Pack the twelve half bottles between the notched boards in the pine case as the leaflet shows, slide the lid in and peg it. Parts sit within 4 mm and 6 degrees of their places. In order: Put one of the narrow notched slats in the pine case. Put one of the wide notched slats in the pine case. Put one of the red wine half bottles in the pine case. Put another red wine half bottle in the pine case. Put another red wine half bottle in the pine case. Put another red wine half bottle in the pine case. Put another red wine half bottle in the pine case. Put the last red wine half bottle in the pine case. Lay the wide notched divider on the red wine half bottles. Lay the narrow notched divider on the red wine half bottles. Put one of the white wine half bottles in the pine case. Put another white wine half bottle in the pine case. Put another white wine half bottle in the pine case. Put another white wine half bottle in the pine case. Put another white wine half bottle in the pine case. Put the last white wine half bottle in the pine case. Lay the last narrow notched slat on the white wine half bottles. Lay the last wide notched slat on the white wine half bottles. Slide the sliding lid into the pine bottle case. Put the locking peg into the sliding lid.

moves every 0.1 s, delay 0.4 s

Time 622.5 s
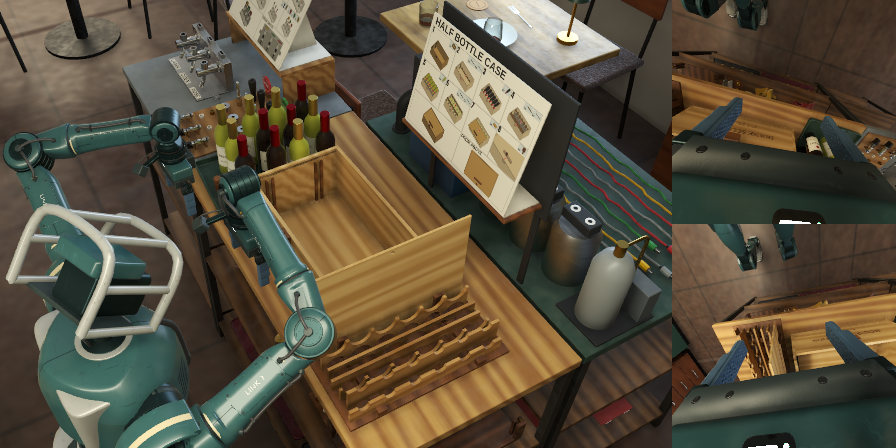C546 R454781498499600500447500585110e486760438 L405798564498600499448500585110e331755552

hold
R500498500 L500498500
R500492500e500492500 L500492500e500492500
R500484500e500484500 L500484500e500483500
R500478500e500478500 L500477500e500478500
R500474500e498476500 L500474500e501476499
R500476500e499478500 L500476500e500478499
R500479500e500479500 L500479500e500480500
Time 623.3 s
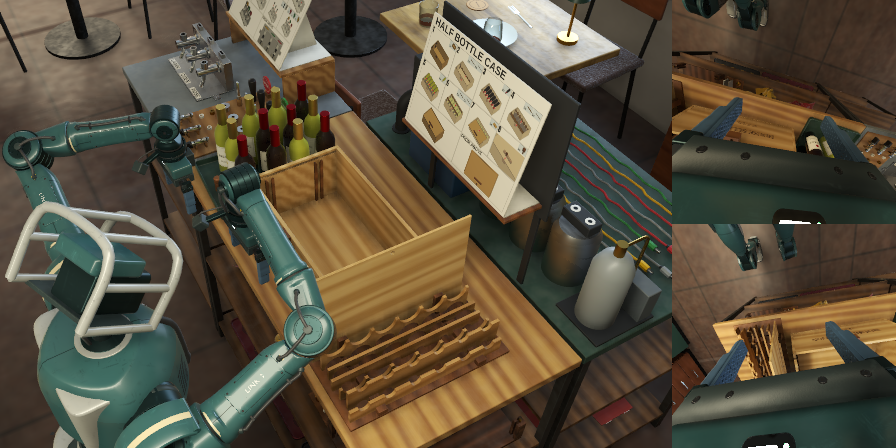C546 R454778498499600500447500585110e486758438 L405795564498600499448500585110e331753551

R500480500e500479500 L500480500e500480500
R500480500e500480500 L500481500e500480500
R500480500e500481500 L500481500e500480500
R500481500e500481500 L500481500e500481500
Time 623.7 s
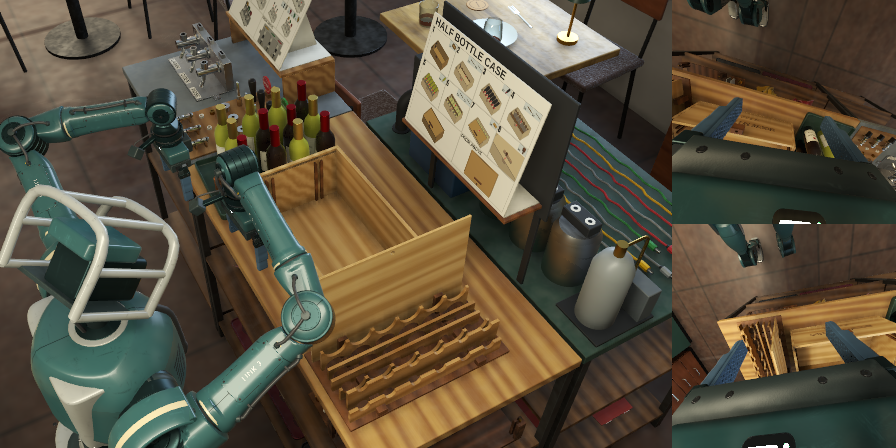C546 R454768498499600500447500585110e485748439 L405784564498600499448500585110e332743551

R500485500e502483500 L500485500e499483501
R500492500e503489500 L500492500e499489502
hold
hold
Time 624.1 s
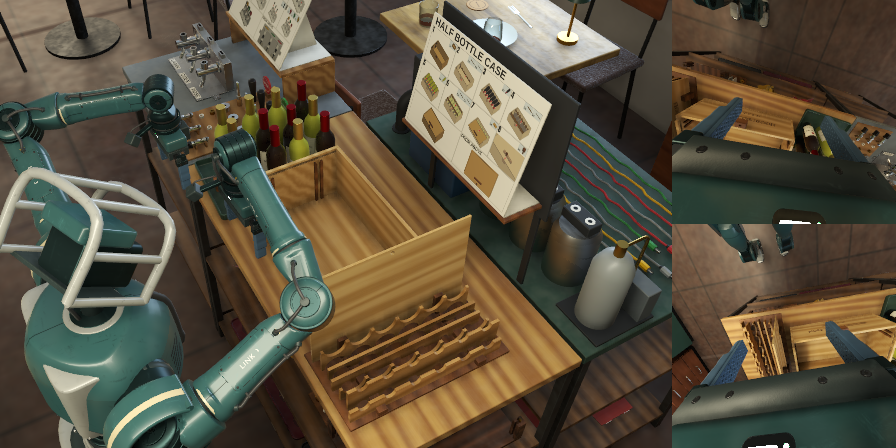C546 R454759498499600500447500585110e485739439 L405776564498600499448500585110e332734551

hold
hold
hold
hold
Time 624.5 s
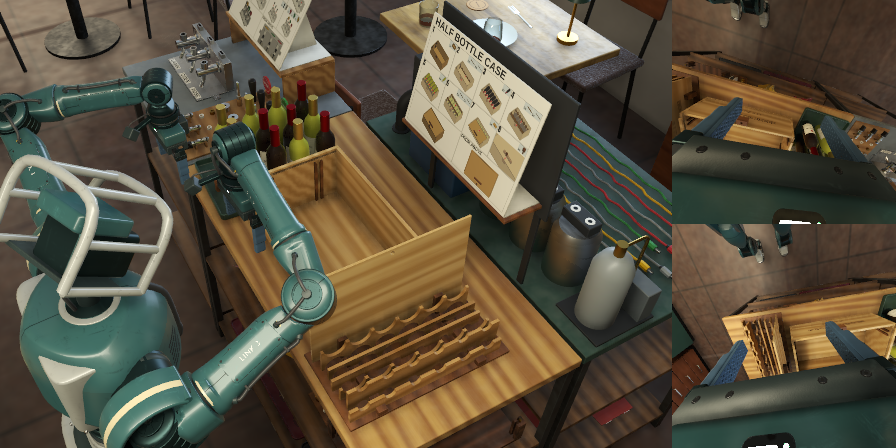C546 R454756498499600500447500585110e486735438 L405773564498600499448500585110e331730552

L499500501500501500500
L498500501500502499500
L498500502500502498500e496504499
L497500503500503498500e495504499
L496500504500505497500e493507499
